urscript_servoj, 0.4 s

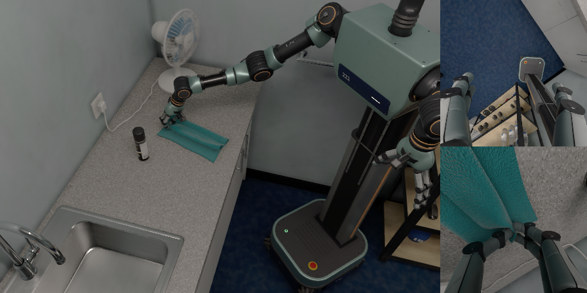R joints 36 26 41 14 -62 -25, 612 -545 40, 26 -22 -94, 96 16 23, 0, tips 0 -10 144, 12 6 145, -12 7 146. L joints 14 125 138 -55 76 -51, 315 326 443, 0 0 -100, 0 -100 0, 126, tips 0 75 145, 12 -74 147, -12 -74 147. Torso joints 915. Camera 1008 593 1211, -34 -58 -74, -87 49 1
servoj([0.6288, 0.4582, 0.7182, 0.2374, -1.0836, -0.4308]) # right
rq_move(255) # right
set_thumb([0.000, -0.010, 0.144]) # right
set_index([0.012, 0.006, 0.145]) # right
set_middle([-0.012, 0.007, 0.146]) # right
servoj([0.2441, 2.1805, 2.4033, -0.9638, 1.3196, -0.8941]) # left
rq_move(0) # left
set_thumb([0.000, 0.075, 0.145]) # left
set_index([0.012, -0.074, 0.147]) # left
set_middle([-0.012, -0.074, 0.147]) # left
set_torso([0.915])

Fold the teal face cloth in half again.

servoj([0.6086, 0.4740, 0.8660, 0.2380, -1.2194, -0.3706]) # right
rq_move(159) # right
set_thumb([0.000, -0.032, 0.145]) # right
set_index([0.012, 0.031, 0.147]) # right
set_middle([-0.012, 0.031, 0.146]) # right
servoj([0.2460, 2.1775, 2.4042, -0.9655, 1.3223, -0.8923]) # left
